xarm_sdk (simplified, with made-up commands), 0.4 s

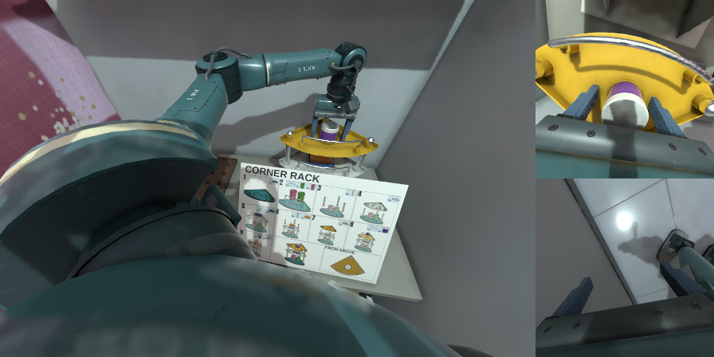R 32 -377 443, 1 -3 -100, -53 85 -3, 110. L 537 334 1070, 0 -1 -100, -68 73 -1, 82. Base. Head 52 46. Camera 79 63 1389, 43 55 -72, 78 -62 0
right.set_servo_cartesian([32.1, -376.8, 443.3, -178.2, -0.2, -148.2])
right.set_gripper_position(850)
left.set_servo_cartesian([536.9, 334.2, 1069.6, -179.6, -0.1, -137.3])
left.set_gripper_position(634)
base.move(0.0, 0.0, 0.0)
head.move(51.6, 45.9)

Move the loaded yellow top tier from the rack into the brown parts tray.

left.set_servo_cartesian([536.9, 334.1, 1069.5, -179.6, -0.1, -137.3])
left.set_gripper_position(207)
base.move(0.1, 0.0, 0.0)
